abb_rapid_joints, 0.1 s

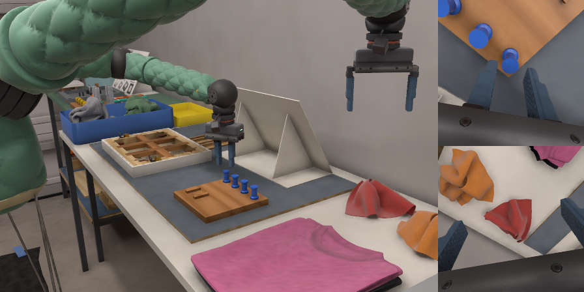R joints -33 116 26 96 110 -78 -21, 732 -623 324, 1 0 -100, -63 78 0, 110. L joints 83 14 -96 100 -98 83 -73, 680 -163 93, 0 -1 -100, -35 94 0, 32. Torso joints 686. Base. Camera -107 -1094 530, 60 74 -30, 76 -64 -4
T_ROB_R: MoveAbsJ [-32.7,116.1,25.7,96.3,110.1,-77.7,-21.5], vmax, fine, tool0;
T_ROB_R: g_MoveTo 110.0;
T_ROB_L: MoveAbsJ [83.3,14.4,-96.0,100.0,-98.3,82.7,-73.2], vmax, fine, tool0;
T_ROB_L: g_MoveTo 31.9;
Set_torso [686.3];
Set_base [0.0,0.0,0.0];

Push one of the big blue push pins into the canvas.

T_ROB_R: MoveAbsJ [-33.0,116.2,25.8,95.9,110.2,-77.6,-21.7], vmax, fine, tool0;
T_ROB_L: MoveAbsJ [83.2,14.1,-96.1,99.5,-98.3,82.7,-73.4], vmax, fine, tool0;
